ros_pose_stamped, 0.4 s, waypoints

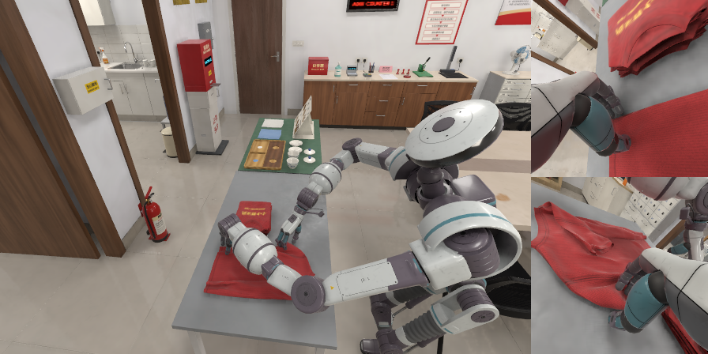R 583 -169 26, 7 7 -100, 70 71 10, 46, tips 21 25 153, 30 91 154, 5 91 155. L 893 -109 25, 18 15 -97, -35 93 8, 45, tips 21 -25 153, 30 -91 154, 5 -91 154. Base. Camera 543 809 1075, 13 -82 -55, -99 -14 -2
right_pose: {position: {x: 0.5829, y: -0.1692, z: 0.0256}, orientation: {x: 0.377, y: 0.925, z: 0.045, w: 0.019}}
right_gripper: {position: 0.0458}
right_thumb: {thumb_x: 0.0212, thumb_y: 0.0252, thumb_z: 0.1531}
right_index: {index_x: 0.0301, index_y: 0.0913, index_z: 0.1545}
right_middle: {middle_x: 0.0055, middle_y: 0.0914, middle_z: 0.1547}
left_pose: {position: {x: 0.8929, y: -0.1087, z: 0.0251}, orientation: {x: -0.172, y: 0.978, z: 0.060, w: 0.103}}
left_gripper: {position: 0.0453}
left_thumb: {thumb_x: 0.0215, thumb_y: -0.0252, thumb_z: 0.1531}
left_index: {index_x: 0.0299, index_y: -0.0905, index_z: 0.1542}
left_middle: {middle_x: 0.0054, middle_y: -0.0912, middle_z: 0.1543}
base: {forward: 0.0000, left: 0.0000, turn_left: 0.000}

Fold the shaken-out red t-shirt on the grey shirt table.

right_pose: {position: {x: 0.5839, y: -0.1684, z: 0.0211}, orientation: {x: 0.378, y: 0.925, z: 0.049, w: 0.018}}
right_gripper: {position: 0.0453}
right_thumb: {thumb_x: 0.0214, thumb_y: 0.0244, thumb_z: 0.1532}
right_index: {index_x: 0.0301, index_y: 0.0907, index_z: 0.1544}
right_middle: {middle_x: 0.0055, middle_y: 0.0908, middle_z: 0.1546}
left_pose: {position: {x: 0.8939, y: -0.1076, z: 0.0211}, orientation: {x: -0.178, y: 0.976, z: 0.062, w: 0.105}}
left_thumb: {thumb_x: 0.0218, thumb_y: -0.0257, thumb_z: 0.1531}
left_index: {index_x: 0.0299, index_y: -0.0902, index_z: 0.1543}
left_middle: {middle_x: 0.0054, middle_y: -0.0904, middle_z: 0.1542}
base: {forward: 0.0002, left: 0.0003, turn_left: 0.000}
